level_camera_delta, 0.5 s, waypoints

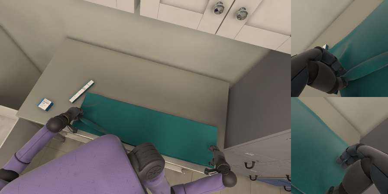R 431 989 102, 1 100 6, 26 -6 97, 56, tips 16 4 106, 26 76 107, 7 76 107. L -319 985 317, 0 100 5, -30 5 -95, 0, tips 16 -30 106, 26 -45 108, 7 -45 108. Camera 1034, 6 91 42, 100 -7 0

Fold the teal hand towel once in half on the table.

R497505490500500500503t501499500i500503500m500502500 L500500500500500500501t505465482i500523485m500514492
